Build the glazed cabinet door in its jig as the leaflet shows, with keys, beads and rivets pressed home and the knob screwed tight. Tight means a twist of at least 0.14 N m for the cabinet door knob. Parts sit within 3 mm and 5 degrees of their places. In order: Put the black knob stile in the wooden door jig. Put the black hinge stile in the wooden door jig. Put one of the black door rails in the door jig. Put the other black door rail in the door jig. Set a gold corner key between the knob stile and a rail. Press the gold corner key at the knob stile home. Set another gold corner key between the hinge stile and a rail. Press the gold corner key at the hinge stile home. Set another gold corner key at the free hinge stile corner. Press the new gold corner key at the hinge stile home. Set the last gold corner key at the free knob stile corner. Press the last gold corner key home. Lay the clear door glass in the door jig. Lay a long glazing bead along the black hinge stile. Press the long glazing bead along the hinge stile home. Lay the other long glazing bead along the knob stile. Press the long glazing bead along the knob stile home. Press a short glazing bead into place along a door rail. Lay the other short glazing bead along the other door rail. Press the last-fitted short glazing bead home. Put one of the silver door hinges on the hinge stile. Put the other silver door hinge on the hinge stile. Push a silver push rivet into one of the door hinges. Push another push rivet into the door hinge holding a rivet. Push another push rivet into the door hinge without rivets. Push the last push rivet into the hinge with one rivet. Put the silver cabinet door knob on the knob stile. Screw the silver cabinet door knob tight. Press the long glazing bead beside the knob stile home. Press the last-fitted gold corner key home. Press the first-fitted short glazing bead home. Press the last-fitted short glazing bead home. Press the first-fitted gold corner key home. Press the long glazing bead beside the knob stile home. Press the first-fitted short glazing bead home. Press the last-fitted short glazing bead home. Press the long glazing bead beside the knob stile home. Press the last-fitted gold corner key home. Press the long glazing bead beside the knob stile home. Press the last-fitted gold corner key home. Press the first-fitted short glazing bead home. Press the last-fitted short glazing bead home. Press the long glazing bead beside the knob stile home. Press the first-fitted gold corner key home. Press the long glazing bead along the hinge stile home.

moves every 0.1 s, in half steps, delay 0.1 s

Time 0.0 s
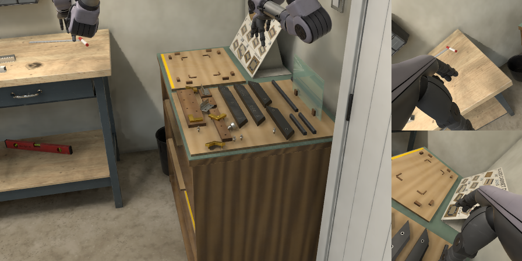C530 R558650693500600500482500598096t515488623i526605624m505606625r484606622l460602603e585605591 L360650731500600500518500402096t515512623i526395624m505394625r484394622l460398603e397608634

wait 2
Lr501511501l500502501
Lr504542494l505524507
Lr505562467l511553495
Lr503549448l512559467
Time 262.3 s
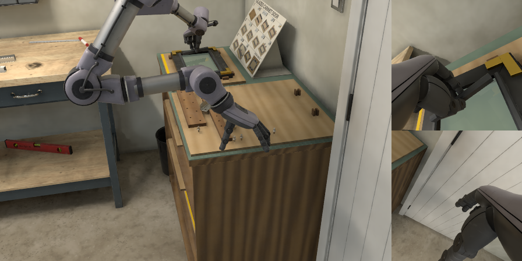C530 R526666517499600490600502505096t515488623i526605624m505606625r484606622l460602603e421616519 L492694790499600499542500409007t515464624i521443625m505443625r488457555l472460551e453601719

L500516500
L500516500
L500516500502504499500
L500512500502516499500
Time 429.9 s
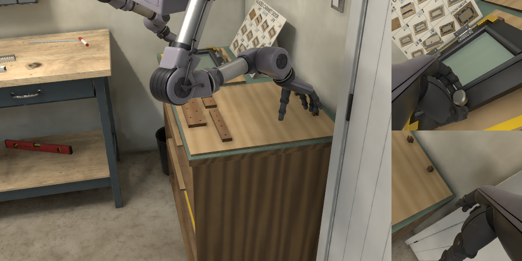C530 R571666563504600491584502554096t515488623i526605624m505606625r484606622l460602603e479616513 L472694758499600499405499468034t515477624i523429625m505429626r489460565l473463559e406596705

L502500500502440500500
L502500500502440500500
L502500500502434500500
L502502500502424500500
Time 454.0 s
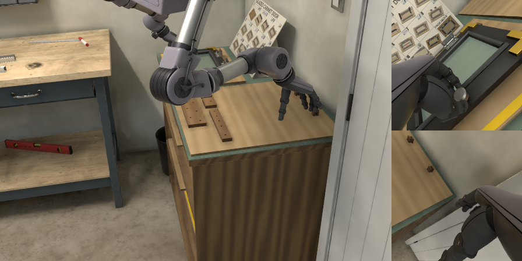C530 R571666563504600491584502554096t515488623i526605624m505606625r484606622l460602603e479616513 L471694759501600503400501501018t518468624i522432626m505439624r488457556l472460551e410596709

hold
hold
hold
L499502492498518502500
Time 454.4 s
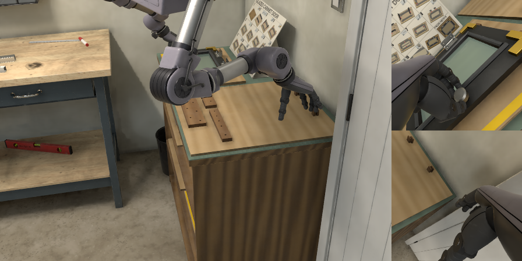C530 R571666563504600491584502554096t515488623i526605624m505606625r484606622l460602603e479616513 L471694759501600502400501501017t515468623i522432626m505439624r488457556l472460551e410596709

L499502492498530502500
L499502492498524500500
hold
L499502490500504500500m500504498
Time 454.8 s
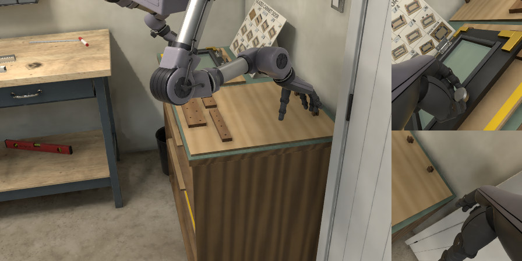C530 R571666564504600491584502554096t515488623i526605624m505606625r484606622l460602603e479616513 L471694759501600502401500514017t515467623i522432626m505440624r488457556l472460551e413598710

hold
hold
L500502496500500500500
hold
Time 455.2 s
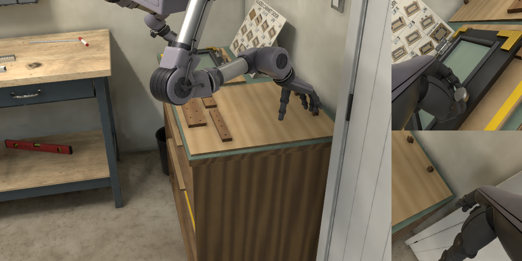C530 R571666564504600491584502554096t515488623i526605624m505606625r484606622l460602603e479616513 L471694759501600503401501515017t515467623i522432626m505440624r488457556l472460551e413598710

hold
hold
hold
L500502498500500500500
Lt505478491i498522492m500503499
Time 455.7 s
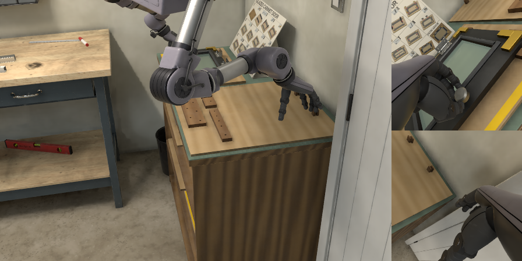C530 R571666563504600491584502554096t515488623i526605624m505606625r484606622l460602603e479616513 L471695760501600503401501515015t512466623i522432626m505441623r488457556l472460551e413598710

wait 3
L500500498500500500500
Lt506478491m500502499
hold
hold
Lt504485495i499515496m500501500
Lt501496499i500504499m500501500
Lt500501500i500499500m500499500
hold
Li500499500m500499500
Lt500501500m500498500
Lt500503500i500497500m500496500
Lt502509500i501494499m500489500r500502504l500501503
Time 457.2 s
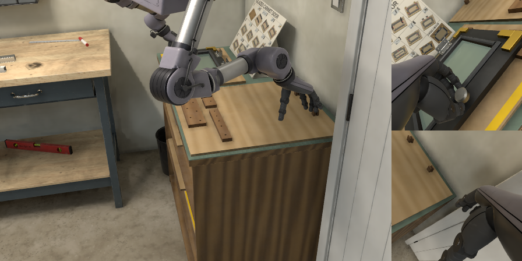C530 R571666563504600491584502554096t515488623i526605624m505606625r484606622l460602603e479616513 L471695760502600503401501515019t512469623i523430626m505439624r488457556l472460551e413598710

Lt503513501i501492500m500484501r500501505l500501504
Lt502509501i500496500m500488501r500501505l500501505
Lm500496501r500501505l500501505
Li500502500r500501504l500501504
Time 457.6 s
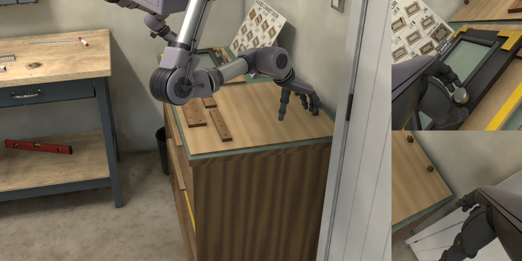C530 R571666563504600491584502554096t515488623i526605624m505606625r484606622l460602603e479616513 L471695759502600503401501515042t514480624i523423626m505424625r488458560l473461555e413598710

Lt501501500r500501504l500501503
L497496494498502502500
L497490492
L497480494498502502500
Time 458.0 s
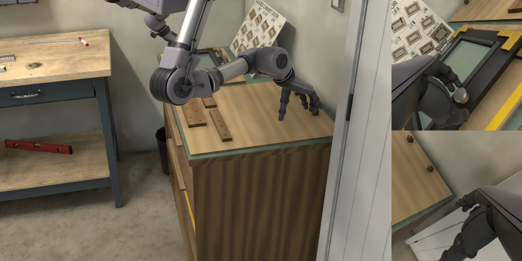C530 R571666563504600491584502554096t515488623i526605624m505606625r484606622l460602603e479616513 L471694759501600503401501515042t515482624i523424626m505425625r489459565l473462559e413597710

L498472498
L500466500
L500472500
L500484500
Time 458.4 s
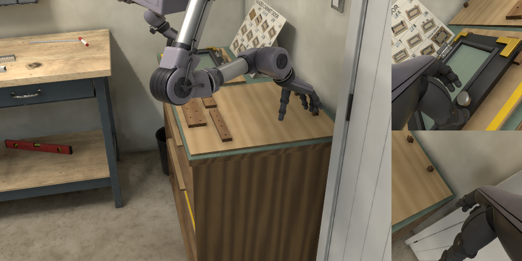C530 R571666563504600491584502554096t515488623i526605624m505606625r484606622l460602603e479616513 L471690758500600502401500516043t515482624i523425626m505425625r489459566l473462559e410591712

hold
hold
hold
R500498500 L500498500
R500486500e500486500 L500486500e500488500
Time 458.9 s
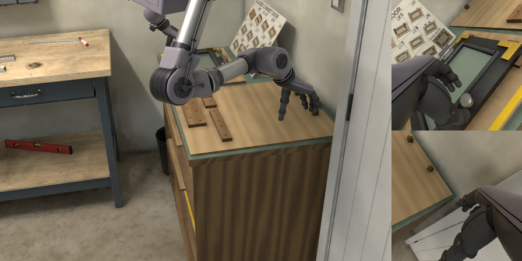C530 R571666563504600491584502554096t515488623i526605624m505606625r484606622l460602603e479616513 L471687758500600502401500516043t515482624i523425626m505425625r489459566l473462559e409588714

R500470500e500468500 L500470500e500470500
R500454500e500456500 L500454500e500454500
R500450500e502454498 L500450500e498448502
R500454500e500456500 L500452500e500452502
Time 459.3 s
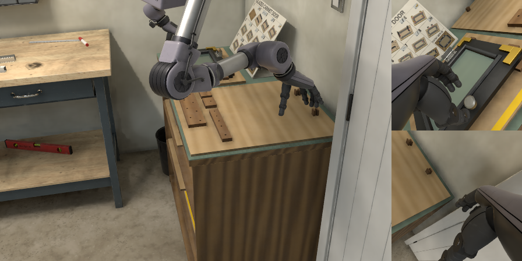C530 R571660563504600491584502554096t515488623i526605624m505606625r484606622l460602603e479611513 L471682758500600502401500516043t515482624i523425626m505425625r489459566l473462559e409583714

R500464500e498458504 L500464500e504468496
R500482500 L500482500
hold
hold
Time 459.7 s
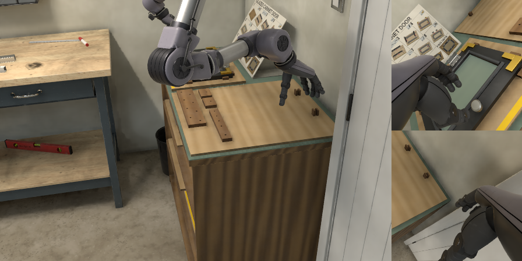C530 R571653563504600491584502554096t515488623i526605624m505606625r484606622l460602603e479603513 L471674758500600502401500516043t515482624i523425626m505425625r489459566l473462559e409576713

L500498500
hold
L500500498t500499500i500502499m500501500
L504510485500488500500t500496500i499506499m500505500
